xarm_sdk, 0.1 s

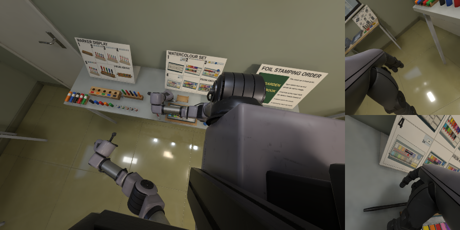R 297 -453 37, 0 0 -100, -47 -88 0, 50, tips 15 2 124, 24 90 126, 5 43 74, -11 40 66, -27 38 60. L 622 -23 60, 0 0 -100, -100 0 0, 96, tips 15 12 123, 26 -105 124, 5 -106 125, -16 -106 122, -40 -102 103. Base. Camera 170 -51 888, 6 -31 -95, -98 -19 0
right.set_servo_cartesian([297.1, -453.0, 37.3, -179.9, 0.0, -28.3])
right.set_gripper_position(444)
right.move_thumb(15.1, 1.8, 124.2)
right.move_index(24.5, 90.5, 125.6)
right.move_middle(5.0, 43.4, 73.8)
right.move_ring(-11.3, 39.9, 66.1)
right.move_little(-27.1, 37.8, 59.5)
left.set_servo_cartesian([622.2, -23.5, 59.8, 180.0, 0.0, -90.0])
left.set_gripper_position(850)
left.move_thumb(15.0, 12.0, 123.1)
left.move_index(25.9, -105.4, 124.4)
left.move_middle(5.0, -106.2, 125.3)
left.move_ring(-16.1, -106.3, 121.7)
left.move_little(-39.7, -102.0, 103.2)
base.move(0.0, 0.0, 0.0)

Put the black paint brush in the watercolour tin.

right.set_servo_cartesian([291.1, -454.3, 29.4, -179.9, 0.0, -15.5])
right.set_gripper_position(318)
right.move_thumb(15.1, 12.4, 112.4)
right.move_index(23.5, 80.8, 113.8)
right.move_ring(-11.4, 39.9, 66.2)
right.move_little(-27.4, 37.8, 59.6)
left.set_servo_cartesian([622.1, -23.5, 59.8, 180.0, 0.0, -90.0])
base.move(0.0, 0.1, 0.0)
